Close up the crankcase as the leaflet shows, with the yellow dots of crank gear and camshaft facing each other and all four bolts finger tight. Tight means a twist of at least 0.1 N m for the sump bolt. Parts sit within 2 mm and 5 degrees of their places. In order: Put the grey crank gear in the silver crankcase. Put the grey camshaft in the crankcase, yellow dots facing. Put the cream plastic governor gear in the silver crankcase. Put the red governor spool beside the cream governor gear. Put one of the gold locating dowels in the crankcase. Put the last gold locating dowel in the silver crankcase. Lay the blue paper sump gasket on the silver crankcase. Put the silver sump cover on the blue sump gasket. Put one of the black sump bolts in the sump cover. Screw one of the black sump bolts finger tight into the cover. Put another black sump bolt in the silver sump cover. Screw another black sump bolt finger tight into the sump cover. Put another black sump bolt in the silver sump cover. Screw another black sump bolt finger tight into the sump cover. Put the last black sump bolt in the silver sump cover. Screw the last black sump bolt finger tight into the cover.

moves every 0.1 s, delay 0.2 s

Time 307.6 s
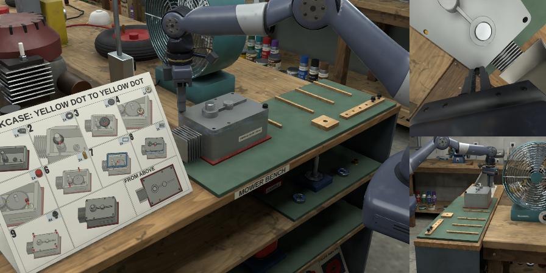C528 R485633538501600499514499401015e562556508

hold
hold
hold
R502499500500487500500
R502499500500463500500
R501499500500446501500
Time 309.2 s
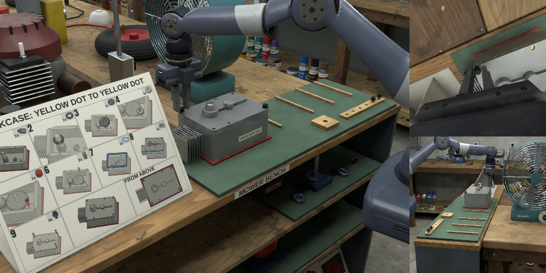C528 R485633538501600500567499574020e562557508

R501499501500440500500
R501499500500453500500
R501499500500477500500
hold
hold
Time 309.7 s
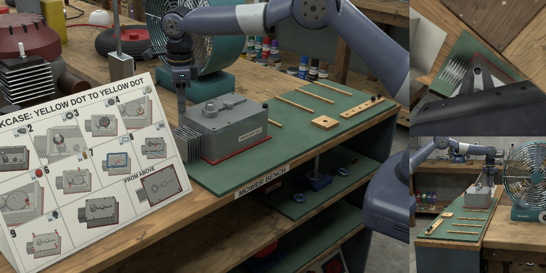C528 R485633538501600501486499599020e562556507

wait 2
R502499500500500500495
hold
R501499501500500500495
hold
R501499500500501500496
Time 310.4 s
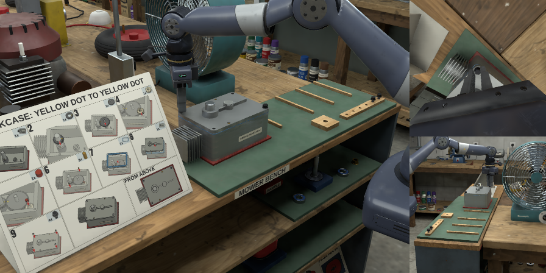C528 R485633538501600501486499599013e562556507

hold
R501499500500500501500
hold
hold
hold
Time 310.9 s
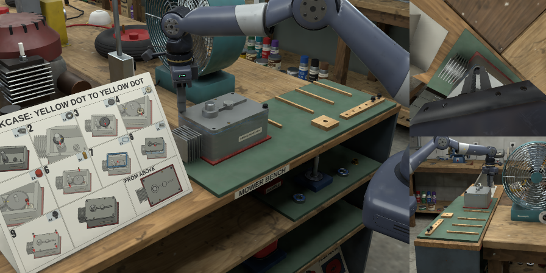C528 R485633538500600501486499599012e562556507

hold
R501499500500509500500
R501499500500525500500
R501499500500536500500
R502499500500539500500
R502499500500539500500
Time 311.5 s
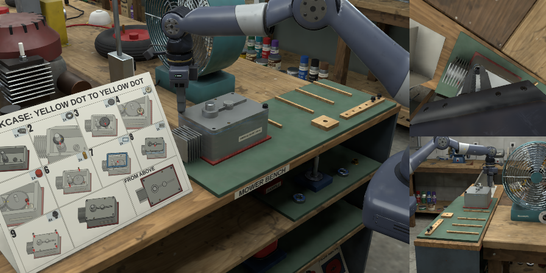C528 R485633538501600500518499598012e561557508

R502499500500539500500
R502499500500539500500
R502499500500540500500
R502499500500540500500
R501499500500540499500
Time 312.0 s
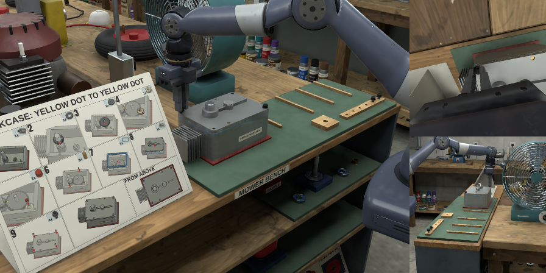C528 R485633538501600500580499560012e562557508

R501499500500540499500
R501498500501540500500
R501498500501539500500
R502498500500539500500
R502498500500540500500
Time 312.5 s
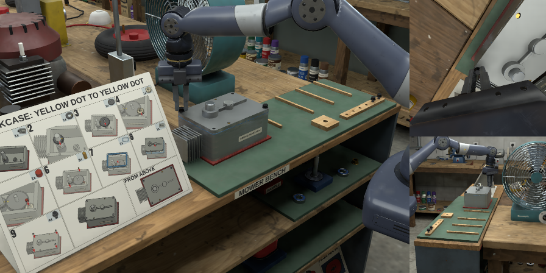C528 R485633538501600499599498490012e561557508

R502498500500540500500
R501498500500540500500
R501498500500539500500
R501498500501540500500
R501498500501540500500
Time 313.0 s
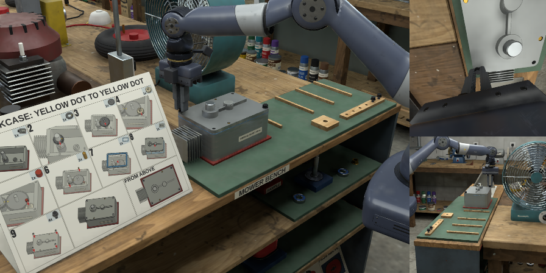C528 R485633538501600499566498425012e562557508

R501498500500539500500
R501498500500530500500
R501498500500515500500
hold
hold
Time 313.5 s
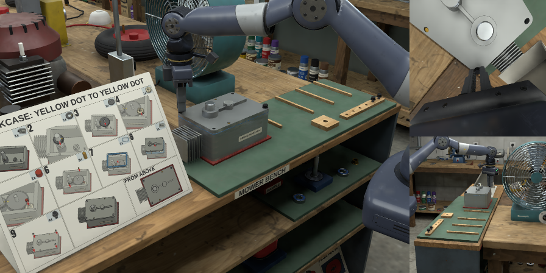C528 R485633538500600499514499401012e562556508

R501499500500500500515
R501499500500500500508
hold
hold
hold
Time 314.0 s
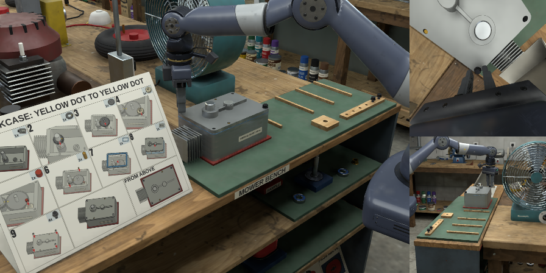C528 R485633538500600499514499401020e562557508

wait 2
R502499500500487500500
R502499500500463500500
R502499500500446501500
R501499500499441501500
R501499500499441500500
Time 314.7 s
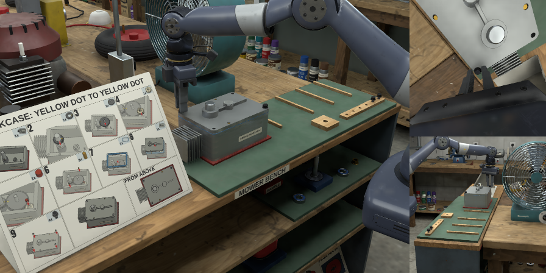C528 R485633538501600499558499418020e562556508

R502500501500440500500
R502499500500440500500
R501499500500440500500
R501499500499440500500
R502499500499441500500
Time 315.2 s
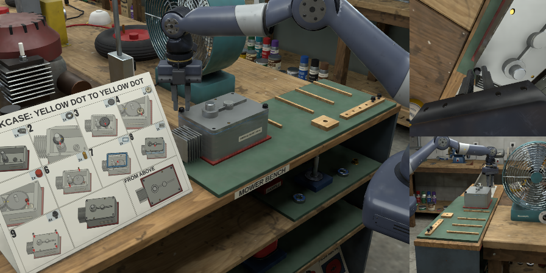C528 R485633538501600500599499517020e561557508

R502499500500440501500
R501499500500441501500
R501499500500440500500
R501499500500441500500
R501499500500453500500
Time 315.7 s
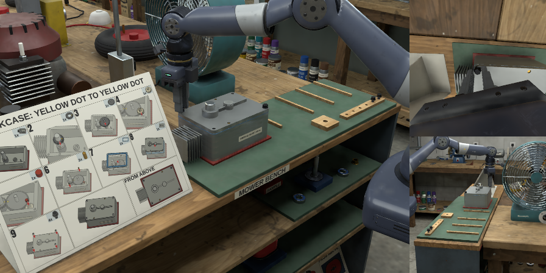C528 R485633538501600500529499596020e562557508

R501499501500478500500
hold
R502499500500500500500
hold
hold
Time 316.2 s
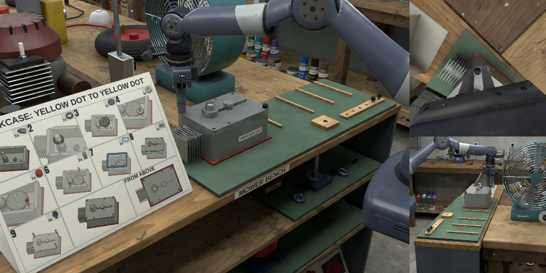C528 R485633538501600501486500599020e562557507

hold
R501499500500500500495
hold
R501499500500500500495
hold
R502499500500500501496
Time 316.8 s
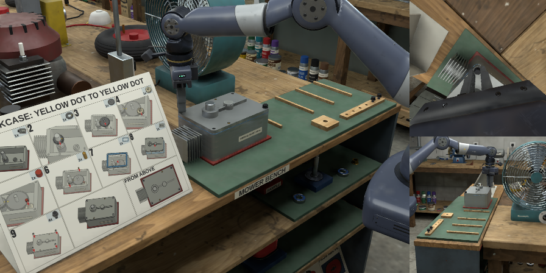C528 R485633538501600501486500599013e561557507

hold
hold
hold
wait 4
R501499500500509499500
R501499500500525499500
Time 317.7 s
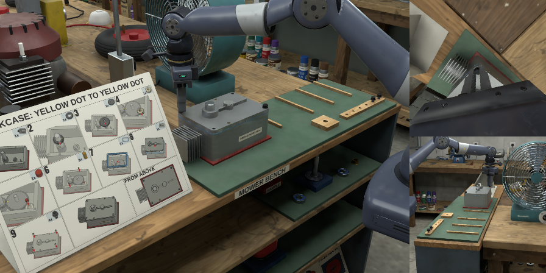C528 R485633538500600501486499599012e562556507

R501499500500536500500
R501499500500539501500
R501499500500540500500
R501499500500540500500
R501499500500539500500
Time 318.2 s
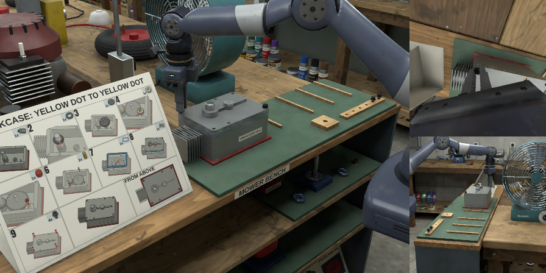C528 R485633538501600500547499589012e561557508

R501499500500539500500
R501499500500540500500
R501499501501539500500
R502499501501539500500
R502499501500540500500
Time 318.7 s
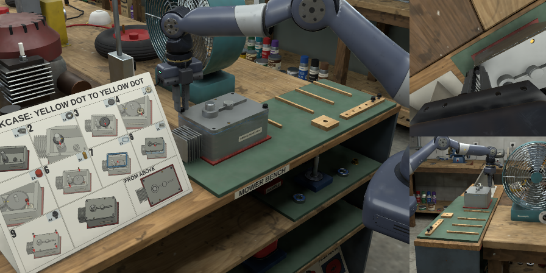C528 R485633538501600499594499534012e561557508

R502499500500540500500
R502499500501540500500
R502499500501539500500
R501499500500539500500
R501499501500540500500
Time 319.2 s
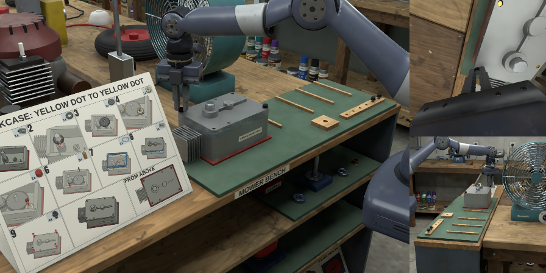C528 R485633538501600499592499461012e562557508

R501498501500540500500
R501498501500540500500
R501498500500539500500
R501498500501540500500
R501498500500530500500
